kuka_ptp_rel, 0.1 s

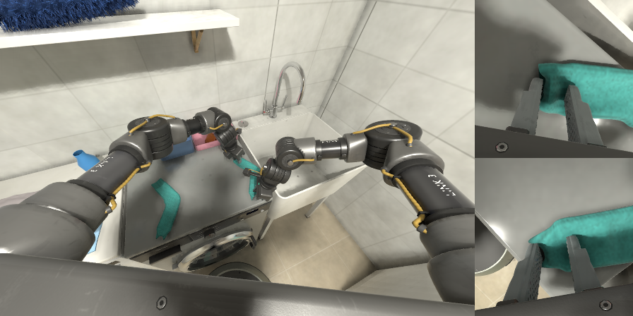R joints 80 16 -109 103 -56 -16 82, 457 -44 315, 6 25 -97, 100 0 6, 28. L joints 75 7 -92 55 -62 -8 98, 646 55 315, 17 -21 -96, -61 -79 7, 25. Torso joints 806. Base. Head 5 50. Camera 127 7 947, 64 6 -77, 9 -100 0

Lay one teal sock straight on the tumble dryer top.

R: PTP_REL {A1 -0.02, A2 0.00, A3 0.00, A4 -0.15, A5 0.03, A6 0.09, A7 -0.13}
R: GRIP(25.0)
L: PTP_REL {A1 0.04, A2 -0.02, A3 0.08, A4 0.18, A5 -0.13, A6 -0.10, A7 0.18}
L: GRIP(22.0)
